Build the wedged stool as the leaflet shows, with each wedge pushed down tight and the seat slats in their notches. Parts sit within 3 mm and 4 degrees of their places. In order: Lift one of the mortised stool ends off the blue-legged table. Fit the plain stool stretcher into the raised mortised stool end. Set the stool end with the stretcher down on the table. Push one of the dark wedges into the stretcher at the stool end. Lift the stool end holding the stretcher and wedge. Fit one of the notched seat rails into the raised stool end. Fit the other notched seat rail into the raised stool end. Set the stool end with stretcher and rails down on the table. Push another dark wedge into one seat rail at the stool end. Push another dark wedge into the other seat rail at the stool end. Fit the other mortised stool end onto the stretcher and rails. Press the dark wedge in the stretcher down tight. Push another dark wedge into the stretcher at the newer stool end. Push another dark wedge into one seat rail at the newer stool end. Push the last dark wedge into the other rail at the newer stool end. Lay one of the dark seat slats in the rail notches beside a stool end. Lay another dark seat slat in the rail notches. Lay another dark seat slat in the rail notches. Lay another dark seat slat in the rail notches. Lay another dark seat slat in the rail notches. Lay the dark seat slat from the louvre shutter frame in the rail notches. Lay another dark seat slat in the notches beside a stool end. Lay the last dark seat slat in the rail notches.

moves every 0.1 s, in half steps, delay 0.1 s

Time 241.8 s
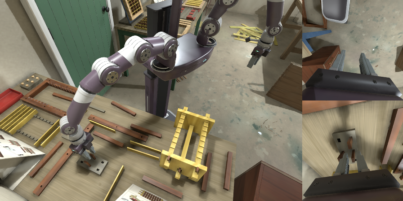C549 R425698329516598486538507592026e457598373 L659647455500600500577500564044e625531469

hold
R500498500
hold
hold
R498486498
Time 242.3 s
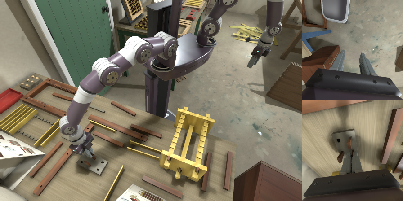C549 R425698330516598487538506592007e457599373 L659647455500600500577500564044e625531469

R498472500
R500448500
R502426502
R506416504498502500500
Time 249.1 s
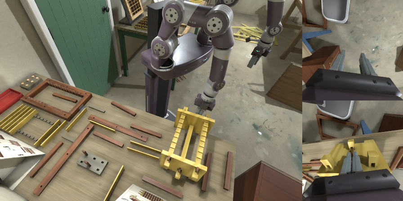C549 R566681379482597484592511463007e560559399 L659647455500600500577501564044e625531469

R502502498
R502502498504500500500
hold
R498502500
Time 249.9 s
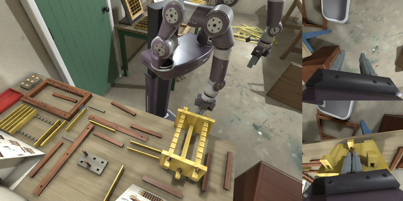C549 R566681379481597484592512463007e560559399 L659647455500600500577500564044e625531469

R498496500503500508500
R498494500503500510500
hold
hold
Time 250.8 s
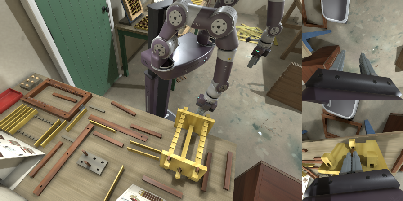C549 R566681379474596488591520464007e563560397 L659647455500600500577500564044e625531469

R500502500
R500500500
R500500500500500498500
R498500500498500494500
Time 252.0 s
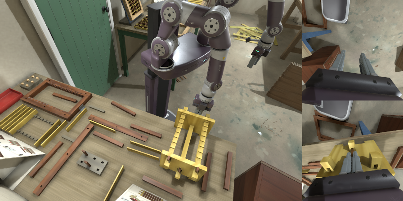C549 R565683380486598483593507463007e558560399 L659647455500600500577501564044e625531469

R492504503497500492500
R492504503495500492500
R494506502497500492500
R494508502
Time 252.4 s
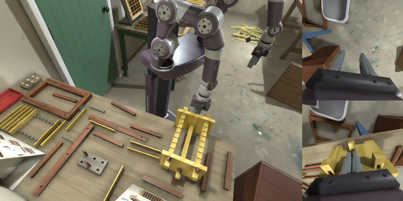C549 R564684380491598480593501463007e553562402 L659647455500600500577501564044e625531469

R496510500
R498512500
R498512500
R498510500
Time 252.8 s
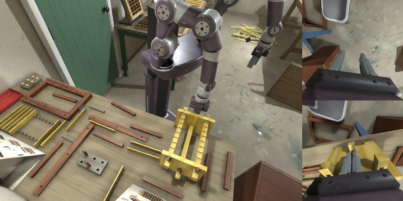C549 R564687380493598481593500463007e551564402 L659647455500600500577500564044e625531469

R498508500
R496510500
R496510500
R498508500
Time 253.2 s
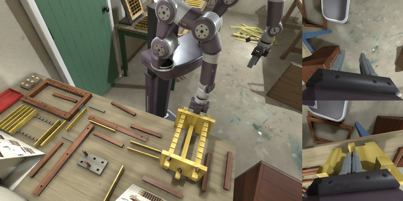C549 R564689380493598481593500463007e551566402 L659647455500600500577500564044e625531469

R498506500
R498504500
R496504500
R496504500
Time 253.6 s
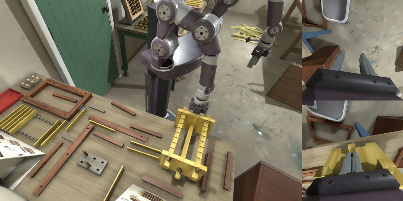C549 R564691380493598481593500463007e552568402 L659647455500600500577500564044e625531469

R496504500
R496506500
R498506500
R498506500
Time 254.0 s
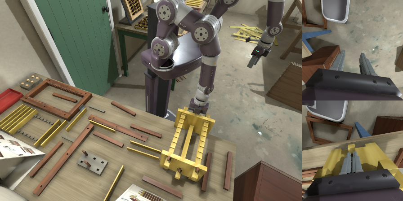C549 R564692380493598481593499463007e551569402 L659647455500600500577501564044e625531469

R498506500e506506500
R498508500e508506497
R498508500e508506497
R498500500
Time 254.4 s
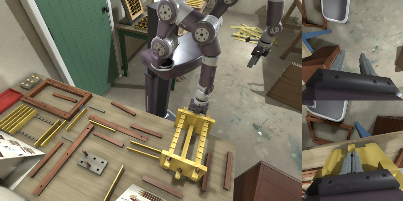C549 R564692380493598480593499463007e552569401 L659647455500600500577501564044e625531469

hold
hold
hold
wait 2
R498500500500500500515
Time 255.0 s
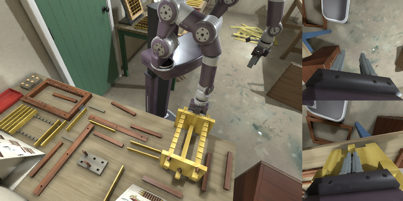C549 R564692380493598481593500463007e553569401 L659647455500600500577500564044e626531469

hold
R496498500
hold
hold
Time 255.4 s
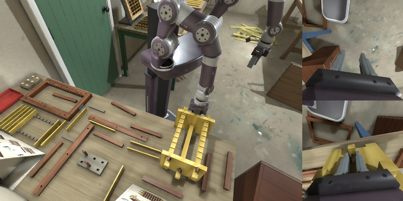C549 R564692380492598481593500463022e553569401 L659647455500600500577500564044e626531469

hold
R500486502
R500468504
R501438508
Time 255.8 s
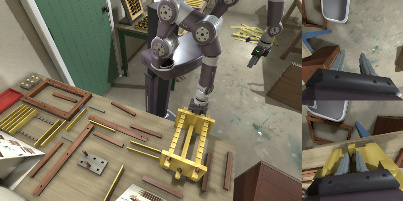C549 R564691380493598481593500463022e552568401 L659647455500600500577500564044e626531469

R501414512
R501394512
R497388508500500502504
R482408499500496504500
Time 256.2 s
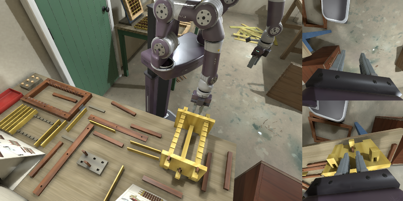C549 R565674382493598480593499463022e550552404 L659647455500600500577500564044e626531469

R463436487500490506500
R433468471501482510500
R406492459501476516500
R386506453501470518500e457500469
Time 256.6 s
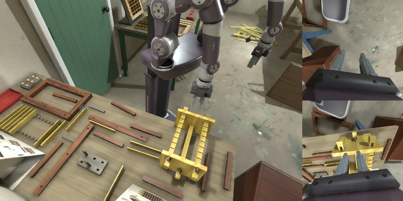C549 R558660379492598480595502470026e542539406 L659647455500600500577501564044e626531469

R377512448504468520500e455506461
R371514446506466520500e450512454
R369514444508466519500
R369512446510466519500
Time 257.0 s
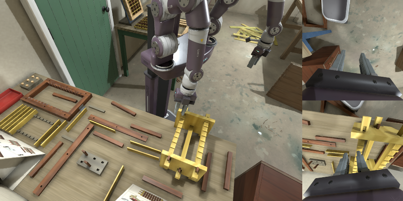C549 R533662369485597480599514493026e532540397 L659647455500600500577501564044e625531469

R372512450512468519500
R374510450513466517500
R377508448515466517500
R377510446515466515500
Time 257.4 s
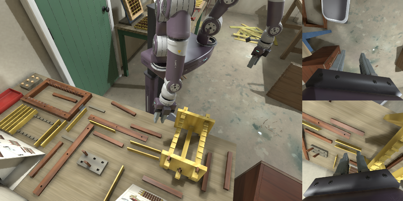C549 R507665358479597485595524519026e518543385 L659647455500600500577501564044e625531469

R379512445517466513500
R377512446519466509500
R377514448519466507500
R380514451518466505500
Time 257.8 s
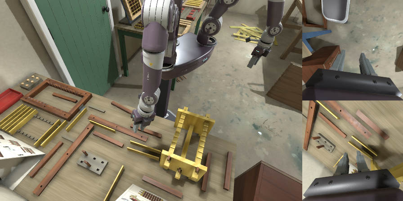C549 R482668347475597492586526545026e502545371 L659647455500600500577501564044e625531469

R382510455518468503500
R382508453516466499500
R380510449516464497500
R377510446516462497500
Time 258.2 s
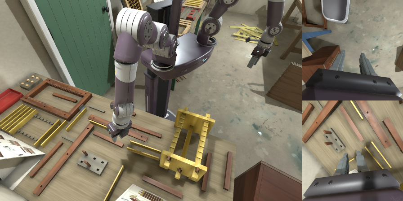C549 R458671338477597499572518567026e486552365 L659647454500600500577500564044e625531469

R379510445514462495500
R386510449509462493500
R396510456507466493500
R419514468506472496500
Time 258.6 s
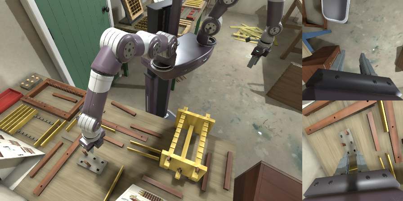C549 R434674326481598504552506585026e473567364 L659647454500600500577500564044e625531469

R444522478502480498500
R467534489500488500500
R486546497
R496546502
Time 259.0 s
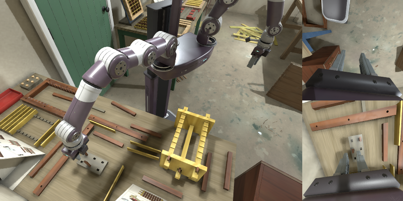C549 R421678321484599505538502592026e466582363 L659647455500600500577500564044e625531469

R500538502
R500522502
R500508500
hold
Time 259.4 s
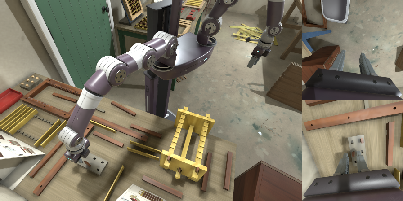C549 R420686321484599504538502593026e465589362 L659647455500600500577500564044e625531469

hold
hold
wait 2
R502496504
hold
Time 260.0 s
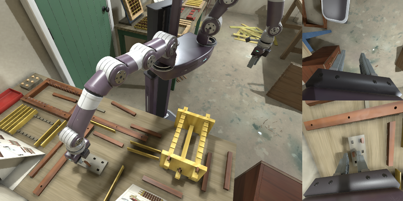C549 R420687321483599504538502593026e465590362 L659647455500600500577500564044e625531469

hold
hold
R500506500500502498500 Le490506503
R500518500500502496500
